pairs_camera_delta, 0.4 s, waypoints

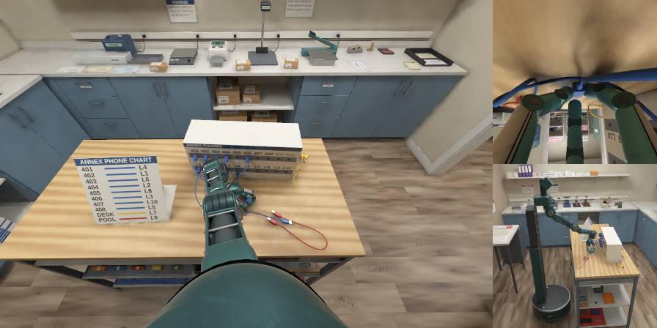R 18 162 864, 70 36 62, 22 -93 30, 12, tips 0 -11 155, 17 10 155, -11 6 153. Base. Head 0 50. Camera 788, 0 -64 -77

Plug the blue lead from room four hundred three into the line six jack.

position x=+0 y=+0 z=+0 rotation rx=+0.2 ry=+0.0 rz=-0.1 grip=-12 thumb thumb_x=+0 thumb_y=+18 thumb_z=-10 index index_x=-13 index_y=-7 index_z=-5 middle middle_x=+0 middle_y=+0 middle_z=+0 | base forward=+0 left=+0 turn_left=+0.0 | head pan=+0.5 tilt=+0.0
